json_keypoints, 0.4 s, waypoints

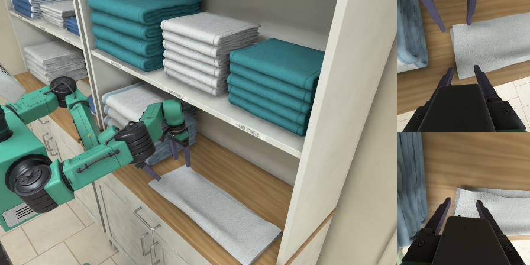R 580 -132 54, 6 -8 -99, 0 -100 8, 63. L 450 -120 56, 51 -18 -84, -18 -98 10, 51. Camera -37 -865 810, 58 60 -55, 72 -69 0
{"right": {"points": [572.4, -121.5, 173.7, 580.2, -90.3, 50.9, 579.9, -173.1, 57.9]}, "left": {"points": [389.3, -98.8, 156.9, 443.7, -155.1, 59.2, 456.2, -85.4, 52.0]}}

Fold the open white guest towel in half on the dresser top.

{"right": {"points": [573.0, -121.7, 144.9, 580.8, -90.5, 22.0, 580.5, -173.3, 29.1]}, "left": {"points": [389.4, -98.7, 128.8, 443.7, -155.0, 31.1, 456.2, -85.3, 23.9]}}
